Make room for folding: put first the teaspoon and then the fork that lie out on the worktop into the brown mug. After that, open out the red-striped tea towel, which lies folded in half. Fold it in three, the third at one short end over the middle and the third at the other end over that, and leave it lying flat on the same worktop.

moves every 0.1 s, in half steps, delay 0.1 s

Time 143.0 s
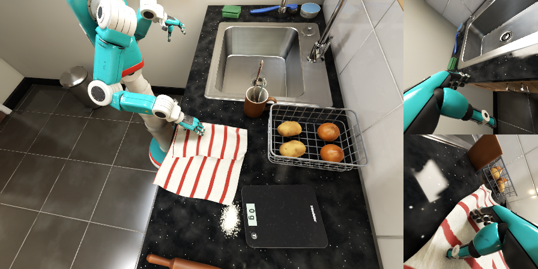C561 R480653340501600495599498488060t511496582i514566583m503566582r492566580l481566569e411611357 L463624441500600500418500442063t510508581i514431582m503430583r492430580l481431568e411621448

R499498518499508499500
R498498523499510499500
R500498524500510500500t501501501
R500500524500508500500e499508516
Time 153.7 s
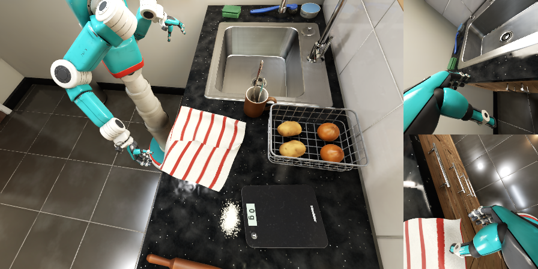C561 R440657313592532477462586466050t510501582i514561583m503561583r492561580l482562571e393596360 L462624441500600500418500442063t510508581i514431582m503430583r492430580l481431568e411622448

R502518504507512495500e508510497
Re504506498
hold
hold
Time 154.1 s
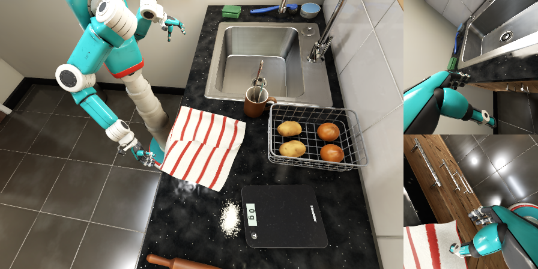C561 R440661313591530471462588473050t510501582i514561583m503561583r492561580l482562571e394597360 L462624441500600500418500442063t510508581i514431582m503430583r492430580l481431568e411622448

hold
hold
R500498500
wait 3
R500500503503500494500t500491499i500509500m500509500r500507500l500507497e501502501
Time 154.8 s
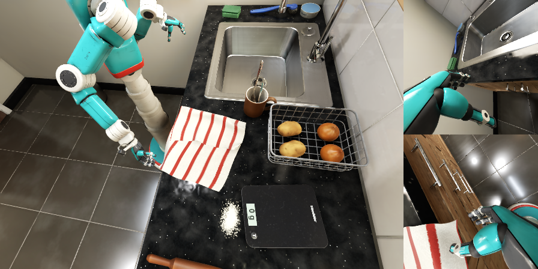C561 R440661313591531471462588473050t510501582i514561583m503561583r492561580l482562571e394597360 L463624441500600500418500442063t510508581i514431582m503430583r492430580l481431568e411622448

R504500504505500488500e503508506
R510500504508500483500r500507500
R519500503508498480500r500504500e512528516
R528500502506498484500e513514495
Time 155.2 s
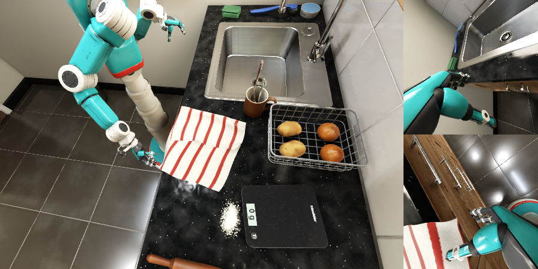C561 R442661314593523472470593477063t510493581i514568582m503570583r492569580l481569568e395601362 L462624441500600500418500442063t510508581i514431582m503430583r492430580l481431568e411621448

R535498497502500491500e512498473
R538498494e512486460
R538496494e517482455
R528492496e514480461
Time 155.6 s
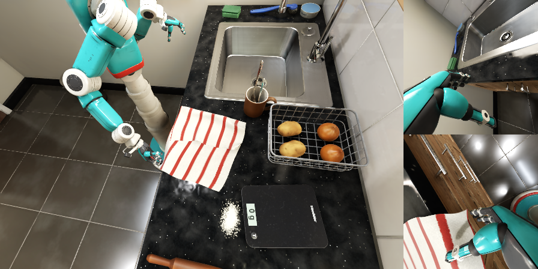C561 R450660313595519473475594478063t510492581i514568582m503570583r492570581l481569567e398599355 L463624441500600500418500442063t510508581i514431582m503430583r492430580l481431568e411622448

R517488499
R504486501
R496484502
R490484502
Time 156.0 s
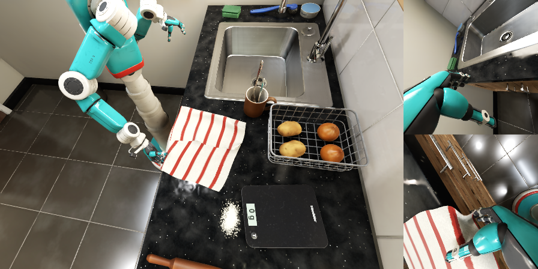C561 R453658312594519473475594479063t510492581i514568582m503570583r492570581l481569567e399595351 L463624441500600500418500442063t510508581i514431582m503430583r492430580l481431568e411621448

R487486502
R486486501
R484486499e487500518
R487484499e487504520
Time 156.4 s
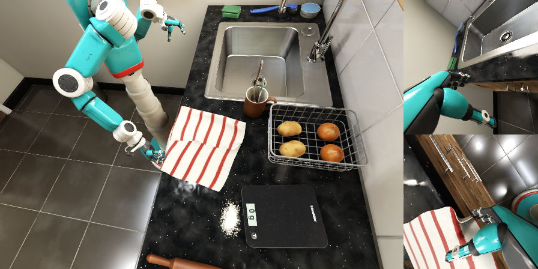C561 R451656312595519473475594479063t510492581i514568582m503570583r492570581l481569567e397593351 L462624441500600500418500442063t510508581i514431582m503430583r492430580l481431568e411621448

R487486499
R490488499
R493492499
hold
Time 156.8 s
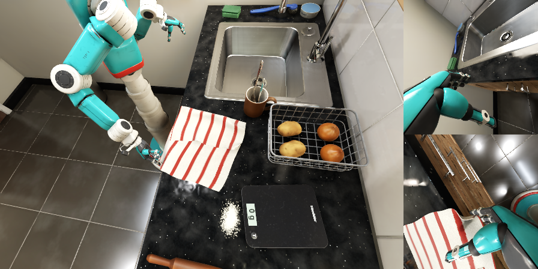C561 R449653312595519473475594478063t510492581i514568582m503570583r492570581l481569567e394593355 L462624441500600500418500442063t510508581i514431582m503430583r492430580l481431568e411621448

R499496501
hold
hold
hold
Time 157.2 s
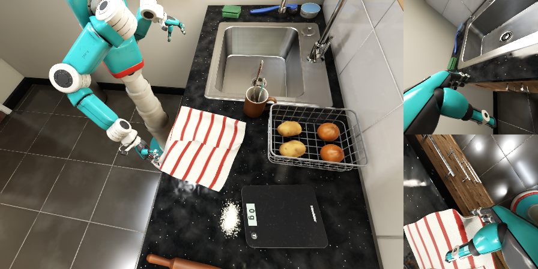C561 R449652312595519473475594478063t510492581i514568582m503570583r492570581l481569567e394593355 L462624441500600500418500442063t510508581i514431582m503430583r492430580l481431568e411621448

R499500501
Rt500514501i500490500m500488500r500488500l500491504
R497498500499500501500e499504504
Rt500512500i500489500m500488500r500490499e499502504
R497498500500500503500t500509500i500490500m500488500r500490499l500491502e499500501
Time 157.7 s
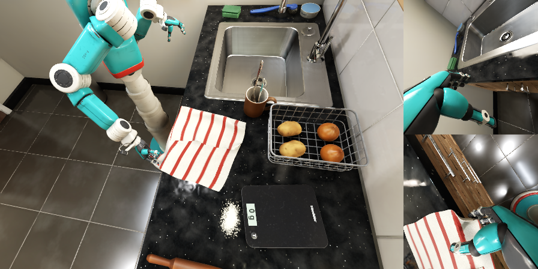C561 R448652312594519473475594478045t510504583i514559583m503560583r492560581l481561571e394593355 L462624441500600500418500442063t510508581i514431582m503430583r492430580l481431568e411622448

R497498500500500503500t500504500i500496500m500497500l500492501e499500501
Rt501518497i500489499m500494499r500491500l500491500e499500501
R497498500499500501500t500503500i500498500m500499500r500494500l500494500e500502503
Rt501517495i500490498m500493499r500495500l500495500e500502503
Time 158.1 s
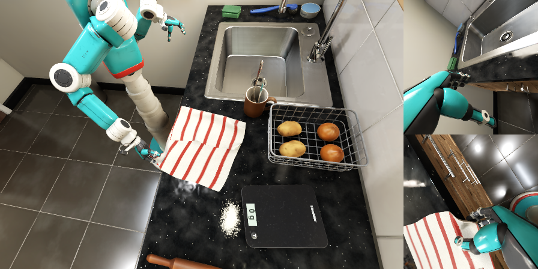C561 R448652312594521473473594478022t510518581i514548583m503551582r492549580l481550572e394593356 L463623441500600500418500442063t510508581i514431582m503430583r492430580l481431568e411622448

R497498500499500504500t499495500i500501500m500498500r500500501l501500500
Rr500502500
R497496500t499491502r500502500l500502500
R496496502499502501500t500496501l500501500
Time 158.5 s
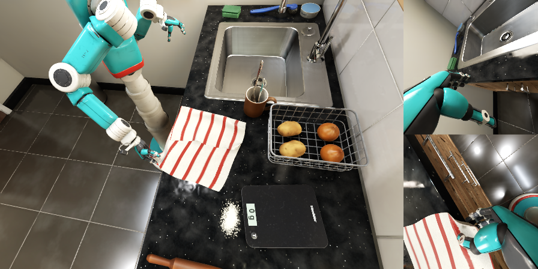C561 R448652311594522473471593478025t509514581i514549583m503549582r492549580l482550572e394593355 L463624440500600500418500442063t510508581i514431582m503430583r492430580l481431568e411621448

hold
R499498501499500501500
R499498501500500503500
hold
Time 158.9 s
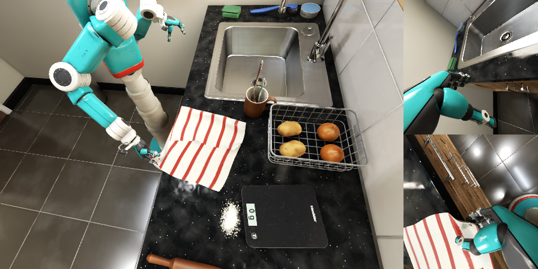C561 R448652312593524472469592477026t510513582i514549583m503549582r492549580l482550572e394594357 L462624441500600500418500442063t510508581i514431582m503430583r492430580l481431568e411621448

hold
hold
R497502500t500505500i500496500m500496500r500495500l500495500
R497504500
R497504500t500505500i500495500m500496500r500495500
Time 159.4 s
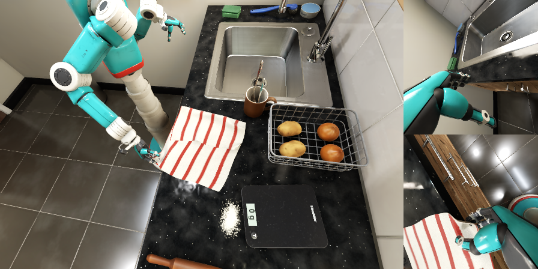C561 R448652311593524472469592477022t510515582i514547583m503547582r492547580l482548572e394594356 L463624441500600500418500442063t510508581i514431582m503430583r492430580l481431568e411621448

R497504500t500504500i500495500m500496500r500495500l500495500
R496504499t500503500i500496500m500496500r500495500l500495500
R496504499t500503500i500495500m500496500r500495500l500495500
R496504499t500504500i500495500m500496500r500495500l500495500
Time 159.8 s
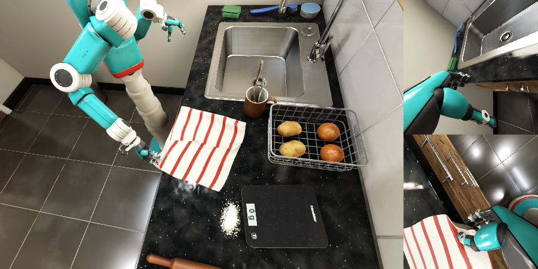C561 R447653311593524472469592477012t510520582i514542583m503542582r492541580l482542572e394593355 L463624441500600500418500442063t510508581i514431582m503430583r492430580l481431568e411621448

R497504500t500504500i500495500m500496500r500495500l500495500
R497504500t500504500i500495500m500496500r500495500l500495500
R497504500t500504500i500495500m500496500r500495500l500494500
Rt500504500i500495499m500496500r500495500l500495500
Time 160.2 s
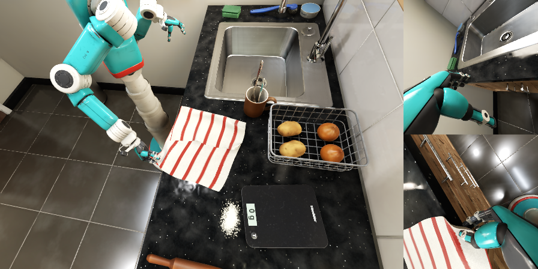C561 R447654311593524472469592477003t510524582i514536583m503538582r492535580l482536572e395593354 L462624441500600500418500442063t510508581i514431582m503430583r492430580l481431568e411621448

Rt500505500i500494498m500496500r500495500l501495500
R499500501t500506500i500494498m500496500r500495500
Rt500507499m500495500
Rt500508499m500495500
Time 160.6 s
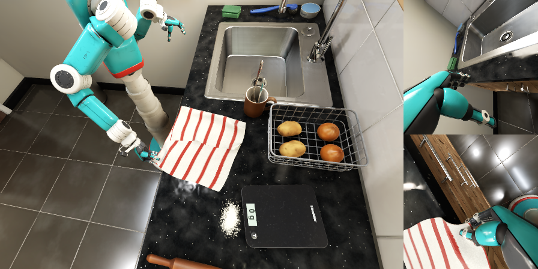C561 R447655311593524472469592477000t509525583i514534583m503534583r491530581l482531573e395593354 L462624441500600500418500442063t510508581i514431582m503430583r492430580l481431568e411621448

Rt501506499i500496499
Rt501513496i499496498m500497498
Rt502519493i499493497m500496497
hold
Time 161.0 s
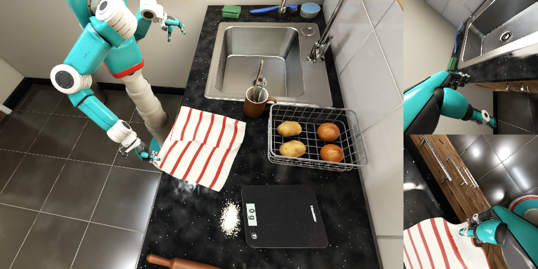C561 R447655311593524472469592477000t510528583i515534583m502534584r491528581l482530572e395593354 L462624441500600500418500442063t510508581i514431582m503430583r492430580l481431568e411621448

hold
Ri498492497
hold
R500492503499500501500
R503486503497500503500e495500509
R507474504495500506500e491504519
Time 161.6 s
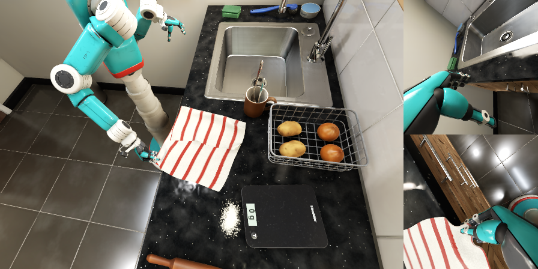C561 R447654311593524472469592477000t510529583i515533583m502534584r491528581l482530572e395594355 L463624440500600500418500442063t510508581i514431582m503430583r492430580l481431568e411621448

R512464505492498509500e488508527
R517458508489500512500e490512529
R525456512488500516500e495512520
R539454517484500520500e503514508
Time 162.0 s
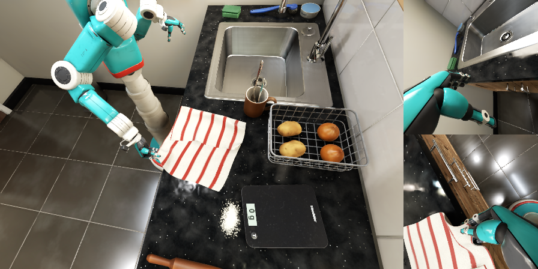C561 R450647312591530471462588471000t510529583i515533583m502534584r491528581l482530572e392596361 L462624441500600500418500442063t510508581i514431582m503430583r492430580l481431568e411622448

R550454519480498525500e514516494
R562456521477498528500e527522479
R566456523476500529500e541532473
R565458524476500529500e553540472
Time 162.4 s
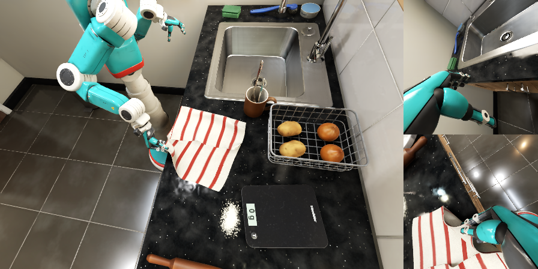C561 R460639316586540467449577461000t510529583i515533583m502534584r491528581l482530572e395598359 L463623441500600500418500442063t510508581i514431582m503430583r492430580l481431568e411621448

R558460523478500526500e560544476
R543470518484500520500t502516494e553536484
R527480512489500512500e539524490
R512490505495500506500e521512495
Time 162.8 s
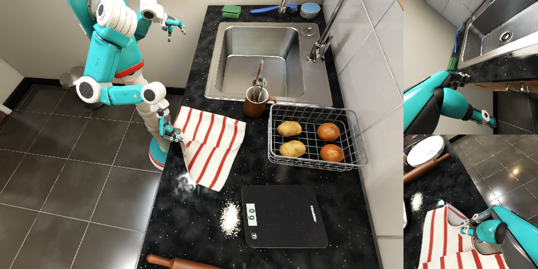C561 R473631320577550460436558450000t510529583i515533583m502534584r491528581l482530572e408608354 L463624441500600500418500442063t510508581i514431582m503430583r492430580l481431568e410621448

R500496503
hold
hold
hold
R506500505496498502500
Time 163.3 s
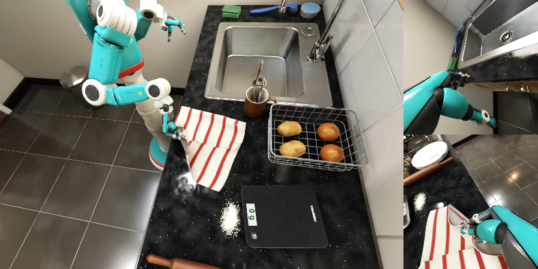C561 R474630321576551459435556449000t510529583i515533583m502534584r491528581l482530572e409608354 L463624441500600500418500442063t510508581i514431582m503430583r492430580l481431568e411621448

R515500511492496503500e517516505
R529500519488492508500e532526510
R541500527482488511500
R548500531478486512500
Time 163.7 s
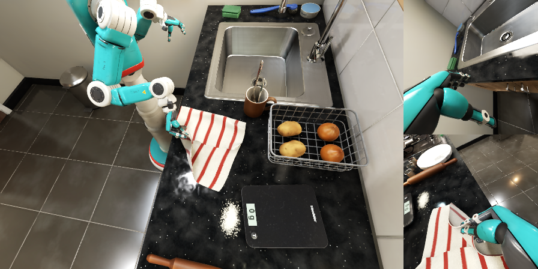C561 R478630323576551459435550442000t510529583i515533583m502534584r491528581l482530572e415612355 L463623441500600500418500442063t510508581i514431582m503430583r492430580l481431568e411621448

R550498535476484511500
R546496539475482512500
R540496542475480512500e536518508
R533494544474478511500e529516513
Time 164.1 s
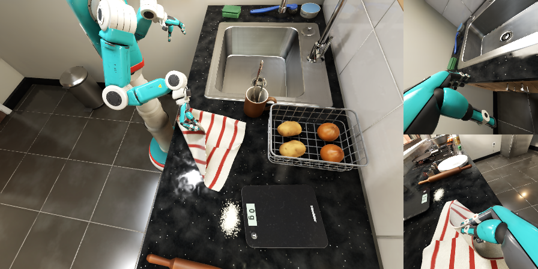C561 R489630331576550459439532427000t510529583i515533583m502534584r491528581l482530572e424616355 L463624441500600500418500442063t510508581i514431582m503430583r492430580l481431568e410621448

R529492548475476510500e522514515
R526490551476474511500e519512518
R526490551475474512500e518514522
R525490550475474512500e518514522
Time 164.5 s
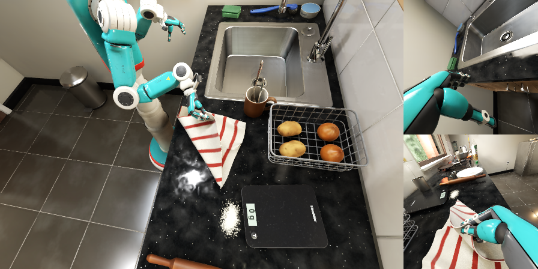C561 R495629340579549463450516415000t509529583i515533583m502534584r491528581l482530572e427618358 L463624441500600500418500442063t510508581i514431582m503430583r492430580l481431568e410621448

R526492551475474512500
R528490550475474512500
R528490550474474511500
R525490550475474510500m501494497
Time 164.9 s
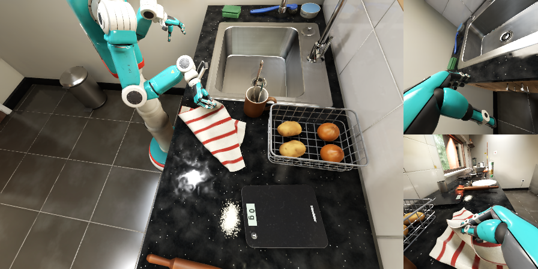C561 R502627352581550469468492405000t509529583i515533583m502534584r491528581l482530572e433620361 L463624441500600500418500442063t510508581i514431582m503430583r492430580l481431568e411622448

R525490550476474511500
R525490547476476511500
R524490544478476509500
R517492535485482508500e524498498
